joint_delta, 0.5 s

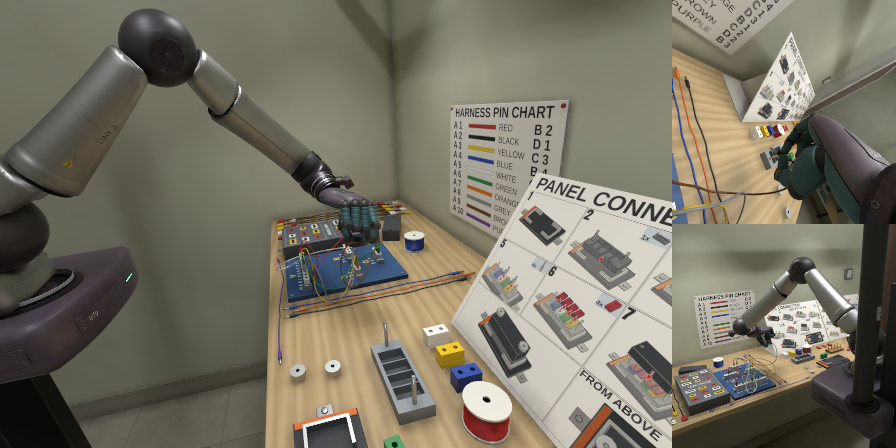R joints -11 52 24 84 -81 85 114, 606 59 139, -2 -48 -88, 60 -71 38, 0, tips 18 37 106, 19 53 108, 6 45 63, -10 43 56, -22 42 51. Torso joints 663. Base. Camera 482 -495 405, 13 93 -35, 98 -18 -12

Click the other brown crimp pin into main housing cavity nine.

R434463519603486533362500t501510494i501492495m500500501r500500500l501499501 B500500500
